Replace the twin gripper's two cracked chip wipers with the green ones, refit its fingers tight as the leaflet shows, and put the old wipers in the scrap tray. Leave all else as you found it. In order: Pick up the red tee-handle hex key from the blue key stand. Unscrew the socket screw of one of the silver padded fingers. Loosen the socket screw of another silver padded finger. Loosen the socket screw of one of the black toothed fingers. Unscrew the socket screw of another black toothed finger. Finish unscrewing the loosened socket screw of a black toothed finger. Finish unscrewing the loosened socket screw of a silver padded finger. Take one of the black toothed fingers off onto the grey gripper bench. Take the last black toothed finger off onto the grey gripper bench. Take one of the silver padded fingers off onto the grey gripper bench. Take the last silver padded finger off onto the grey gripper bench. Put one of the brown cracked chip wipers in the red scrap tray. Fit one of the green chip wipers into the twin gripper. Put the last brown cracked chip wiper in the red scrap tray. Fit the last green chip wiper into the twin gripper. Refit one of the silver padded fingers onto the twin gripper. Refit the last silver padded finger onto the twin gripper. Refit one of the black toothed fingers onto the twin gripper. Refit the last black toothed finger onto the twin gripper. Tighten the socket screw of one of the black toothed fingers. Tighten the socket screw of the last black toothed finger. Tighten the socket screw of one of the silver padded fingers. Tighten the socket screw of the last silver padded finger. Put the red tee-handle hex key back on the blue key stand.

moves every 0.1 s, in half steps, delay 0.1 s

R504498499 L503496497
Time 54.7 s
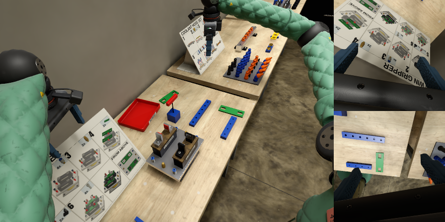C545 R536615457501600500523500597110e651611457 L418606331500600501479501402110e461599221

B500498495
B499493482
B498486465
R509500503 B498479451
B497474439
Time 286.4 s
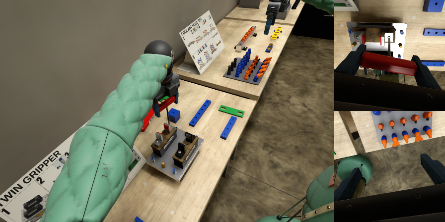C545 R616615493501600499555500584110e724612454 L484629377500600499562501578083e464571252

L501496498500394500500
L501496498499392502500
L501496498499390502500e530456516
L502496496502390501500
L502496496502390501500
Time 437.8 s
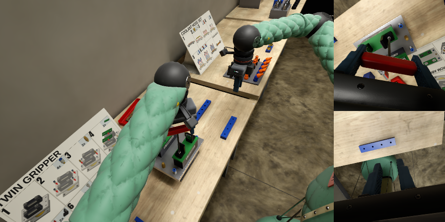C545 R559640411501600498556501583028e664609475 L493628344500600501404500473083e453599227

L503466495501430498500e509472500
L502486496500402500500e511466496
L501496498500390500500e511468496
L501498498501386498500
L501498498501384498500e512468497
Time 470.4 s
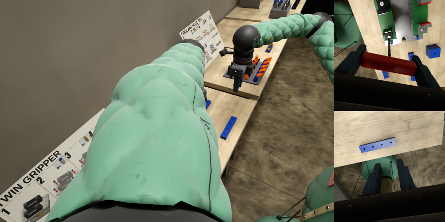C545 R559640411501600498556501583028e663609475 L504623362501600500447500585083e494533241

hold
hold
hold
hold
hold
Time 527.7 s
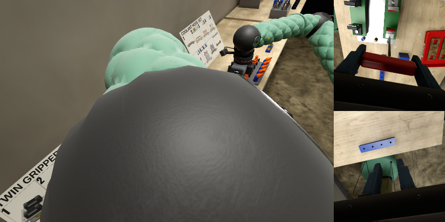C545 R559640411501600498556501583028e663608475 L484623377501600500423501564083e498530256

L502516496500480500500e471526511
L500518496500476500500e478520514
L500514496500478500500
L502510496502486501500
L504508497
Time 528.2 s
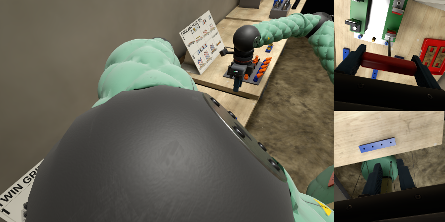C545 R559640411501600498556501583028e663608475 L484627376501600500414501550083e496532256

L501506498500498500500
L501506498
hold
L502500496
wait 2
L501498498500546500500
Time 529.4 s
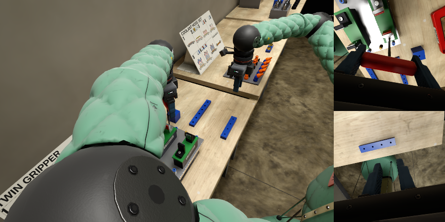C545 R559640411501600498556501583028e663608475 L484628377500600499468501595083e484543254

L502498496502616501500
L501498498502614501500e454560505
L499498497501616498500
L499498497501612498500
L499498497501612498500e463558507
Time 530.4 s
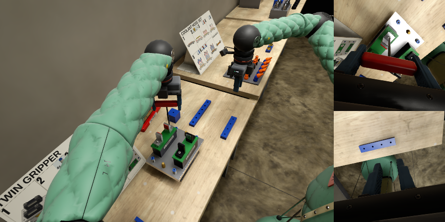C545 R559640411501600498556501583028e664608475 L484628377499600500598501482083e465569252

L500500496500614500500e478548509
L500500496500612500500
L501500498500616500500e482546516
L501500498500614500500
L501500498500612500500e483542517
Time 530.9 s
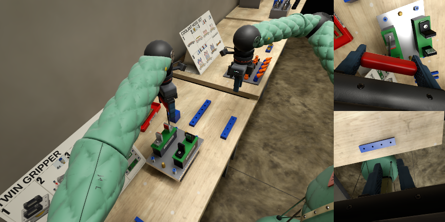C545 R559640411501600498556501583028e664609475 L484629377500600501534501406083e460580253

L501500498500614500500
L501500498500614500500e486540516
L501500498502616501500
L501498498502616501500e488542516
L501498498502606501500
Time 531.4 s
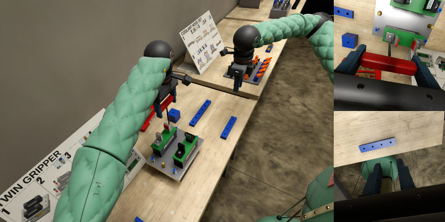C545 R559640411501600498556501583028e664609475 L484629377500600501437501422083e456590255

L501496498502558501500
L501490498502510501500
L503472499502476501500
L504458500501458503500e511468510
L505468498499432502500e513464506
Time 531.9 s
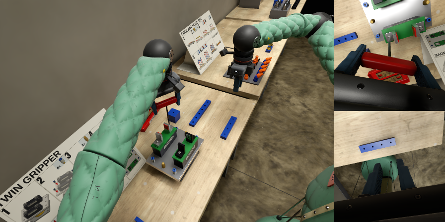C545 R559640411501600498556501583028e664609475 L484627377501600501412501453083e455593256

L502486496500404500500e513468501
L499496497501390498500e510474498
L497496496501388498500
L499496497500388500500e513470501
L500496496500384500500
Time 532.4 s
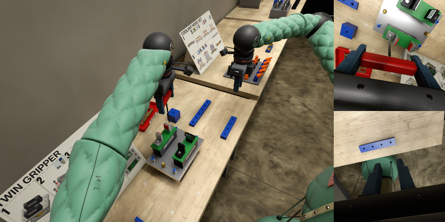C545 R559640411501600498556501583028e664608475 L485623378500600501475501403083e459583254

L502494496502386501500e515466501
L500496496502384501500
L500496496500386500500e518464504
L500498496501386498500
L501496498502388501500e522462506
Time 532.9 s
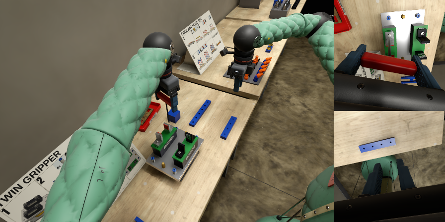C545 R559640411501600498556501583028e664609475 L484623377499600500572501430083e463572252

L501496498502386501500
L502494496500386500500e524458509
L500496496501388498500
L502496496500386500500e528458511
L502498496500386500500
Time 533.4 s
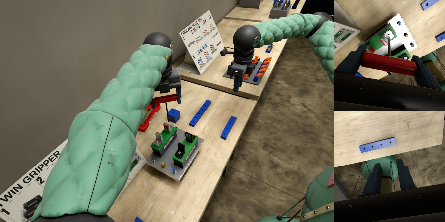C545 R559640411501600498556501583028e664608475 L484623377500600500597500526083e470561251

L502496496500388500500e533454513
L500496496500386500500
L500496496500386500500
L500498496500386500500e542454520
L499496497502386501500
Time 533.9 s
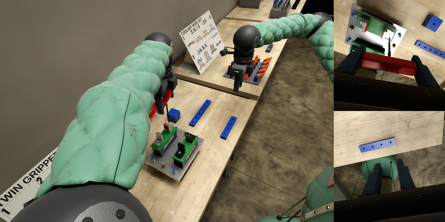C545 R559640411501600498556501583028e664608475 L484623377500600499527501596083e479548251

L503494499500388500500
L504496497500388500500e552452531
L502496496500396500500
L500496496500430500500
hold
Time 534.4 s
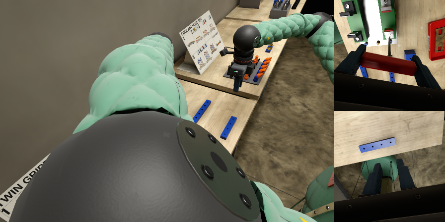C545 R559640411501600498556501583028e663609475 L484623377501600500432500573083e494533255

L499498497500496500500
hold
hold
hold
L502496496
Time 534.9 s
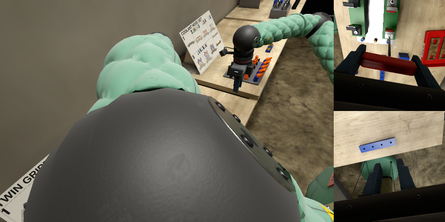C545 R559640411501600498556501583028e663608475 L484623377501600500424501565083e496532255

L502496496
hold
L502496496
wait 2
L500510496500490500500e481520513
L500522496500480500500e470530512
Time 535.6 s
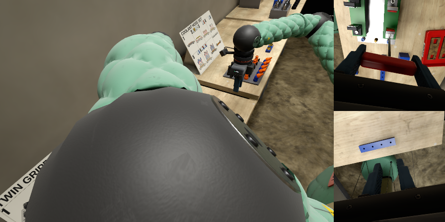C545 R559640411501600498556501583028e663609475 L485623377500600500424500565083e496531255

L498522495500476500500e478522514
L499514497502476501500
L504506497
L504504497500494500500
L502502496
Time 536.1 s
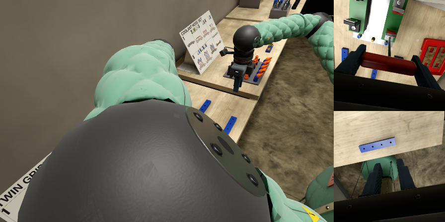C545 R559640411501600498556501583028e663609475 L485628377500600500414500551083e494533256

L499504497
hold
L500500496
hold
hold
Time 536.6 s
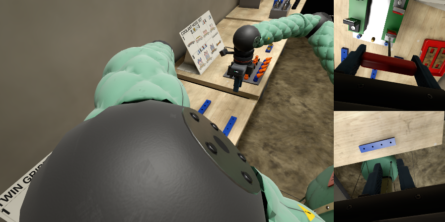C545 R559640411501600498556501583028e663609475 L484629377501600500413501550083e493534256

L500498496500546500500
L499498497500592500500
L499498497498614499500
L499498497500616500500e440564501
L502498496500616500500
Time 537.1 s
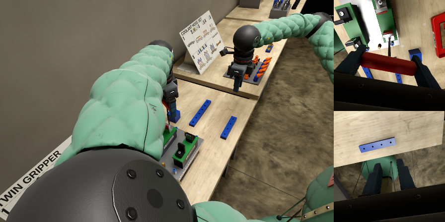C545 R559640411501600498556501583028e663608475 L484628377501600499459501591083e485542254

L502498496502616501500
L501498498500614500500e455560506
L501498498500614500500
L501500498500612500500
L501500498500612500500e461558508
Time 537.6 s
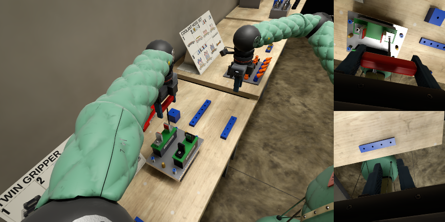C545 R559640411501600498556501583028e664609475 L484628377499600499559501581083e474556252

L501500498501614498500
L501500498501614498500e468554512
L502500496500614500500
L502500496500612500500e473550510
L502500496500614500500
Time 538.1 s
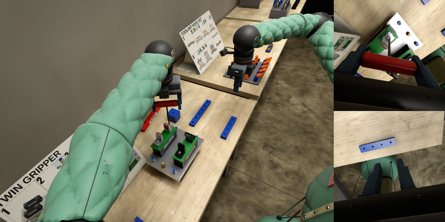C545 R559640411501600498556501583028e664608475 L484629377498600500600502491083e465568252

L500498496500614500500e476550513
L502498496500616500500
L501498498500616500500e482546516
L501498498498612499500
L501498498500614500500e483544517
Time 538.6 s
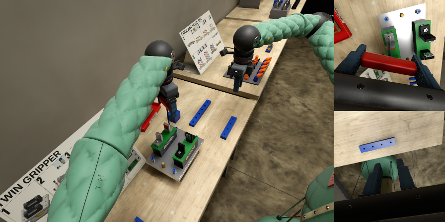C545 R559640411501600498556501583028e664609475 L484629377499600501543501410083e460579253

L502498496500616500500
L502498496500616500500e485542517
L502498496500614500500
L501498498500614500500e488540516
L501498498500616500500
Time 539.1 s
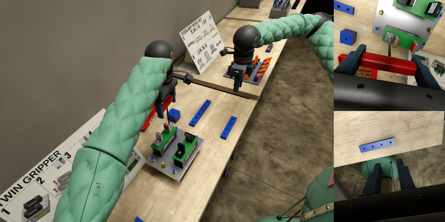C545 R559640411501600498556501583028e664608475 L485629377500600501445501417083e456589254

L502498496500606500500e491534515
L502496496500560500500
L501490498500510500500
L499472497500478500500
L499458497502458501500
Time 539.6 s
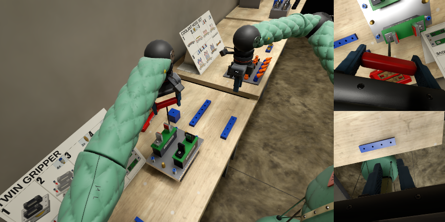C545 R559640411501600498556501583028e664608475 L485628377501600500409501458083e455594256

L500468496502430501500e510472502
L500486496500402500500e511470501
L501496498501388498500e511470501
L501498498501388498500
L502496496500390500500e513470501
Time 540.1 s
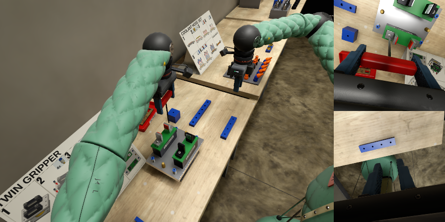C545 R559640411501600498556501583028e664608475 L484623377500600501465501406083e458586254

L502498496500388500500
L502496496502388501500e514468502
L502496496502386501500
L502494496502386501500e517464501
L502496496501386498500
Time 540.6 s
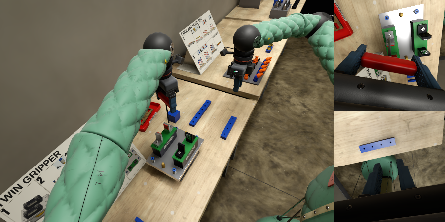C545 R559640411501600498556501583028e664608475 L484623377499600501563501422083e462576252

L499496497501388498500e520464505
L499498497500388500500
L500496496500386500500
L502496496500386500500e523460507
L502496496500384500500
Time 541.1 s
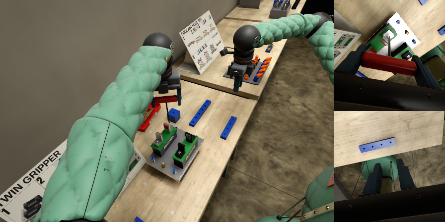C545 R559640411501600498556501583028e664609475 L484623377500600500599500514083e467565251

L504494497502386501500e530454512
L502496496500386500500
L502496496500384500500e535454514
L500498496500386500500
L501496498500388500500e540454519
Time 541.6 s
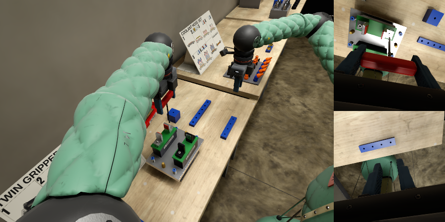C545 R559640411501600498556501583028e664608475 L484623377500600499537500593083e476552251

L501496498500388500500
L501496498500386500500
L502498496500388500500e550452526
L500496496502392501500
L502496496502430501500
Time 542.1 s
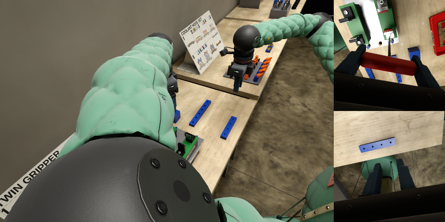C545 R559640411501600498556501583028e664609475 L485623377501600500441501581083e489538253

hold
L499498497
L497496496500500500500
hold
L504498497500498500500
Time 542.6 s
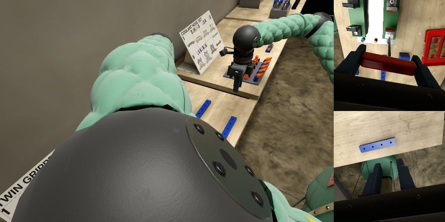C545 R559640411502600498556501583028e663609475 L484623376501600500425500566083e494533254

L502508496500490500500
L500518496500482500500
L498518495500476500500
L500514496500476500500
L502506496500486500500
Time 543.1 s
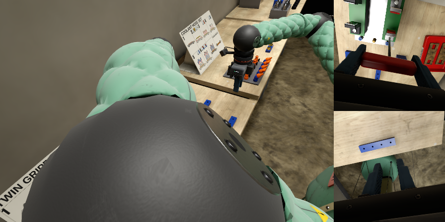C545 R559640411501600498556501583028e663609475 L484627376501600500417500555083e495533255

L502504496
L502504496
L501506498
L501504498
hold
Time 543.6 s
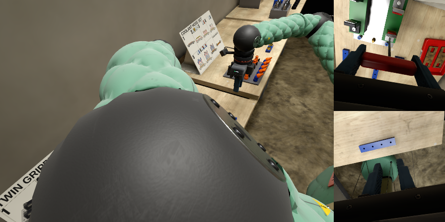C545 R559640411501600498556501583028e663609475 L484628376500600500415500552083e495532256

hold
L502484496
L502468496
L502464496
L501472498
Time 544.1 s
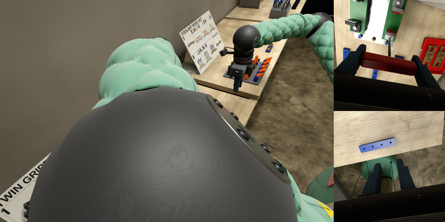C545 R559640411501600498556501583028e663609475 L484625376501600500415500552083e496532256

L501484498
hold
hold
hold
L501508498
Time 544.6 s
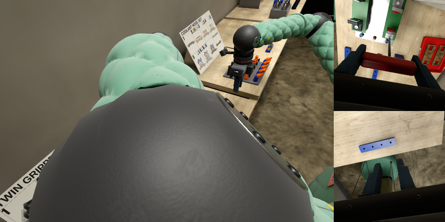C545 R559640411501600498556501583028e663609475 L485623377501600500415501552083e496531255

L501520498
L499522497
L500514496
L502508496
L502506496
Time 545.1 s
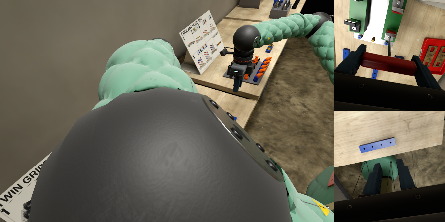C545 R559640411501600498556501583028e663609475 L484627377501600500415501552083e495532256

L502504496
L500504496
L500502496
hold
hold
